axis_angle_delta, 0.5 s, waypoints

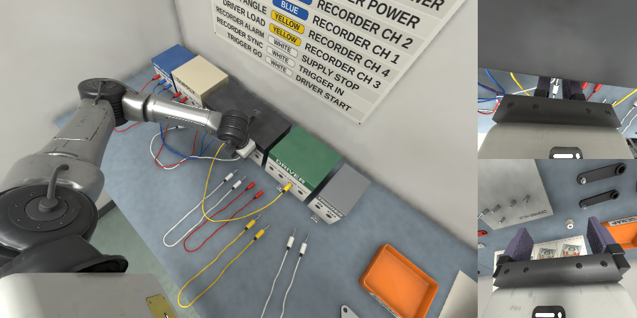R 356 -446 957, 0 0 -100, 0 100 0, 94. L 441 315 893, 21 2 -98, 9 -100 0, 22. Base. Head 50 62. Camera 201 49 1511, 30 36 -88, 77 -64 0

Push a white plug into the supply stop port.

right position: 0.0 0.0 0.0
left position: -3.5 -0.3 2.0; rotation: -0.24 0.72 -0.65 0.6; gripper: 2.5
base: 0.0 0.0 0.0
head: -0.5 -0.1
